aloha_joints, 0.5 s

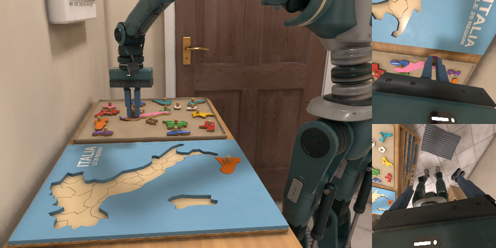R joints 96 34 -61 119 -69 115 -90, 332 -120 386, 0 0 -100, 0 -100 0, 110. L joints 32 103 -63 100 -84 58 -37, 286 562 107, 0 0 -100, 59 81 0, 10. Torso joints 499. Base. Camera -531 973 375, 77 -55 -32, -59 -81 0
[0.555, 1.790, -1.106, 1.747, -1.465, 1.014, -0.652, 0.10, 1.670, 0.597, -1.070, 2.068, -1.205, 2.008, -1.567, 1.00, 0.499, 0.000, 0.000, 0.000]

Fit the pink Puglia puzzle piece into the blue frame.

[0.516, 1.985, -1.293, 1.898, -1.386, 0.785, -0.405, 0.00, 1.670, 0.597, -1.070, 2.068, -1.206, 2.008, -1.566, 1.00, 0.499, 0.000, 0.000, 0.000]
